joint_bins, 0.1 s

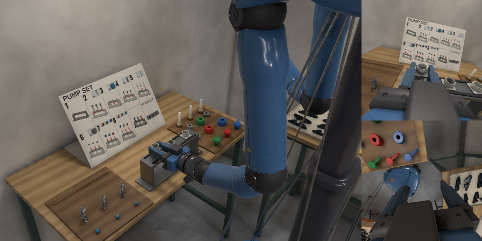R joints 31 -15 122 0 -107 -31, 300 -350 981, 0 0 -100, 0 -100 0, 94. L joints -22 -24 82 -139 -35 146, 426 166 944, 100 0 -8, 0 -100 0, 33. Torso joints 845. Base. Camera -261 859 1710, 53 -64 -55, -76 -65 2

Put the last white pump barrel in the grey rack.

128 128 128 128 128 128 255 129 129 125 125 127 131 74 128 128 128 128
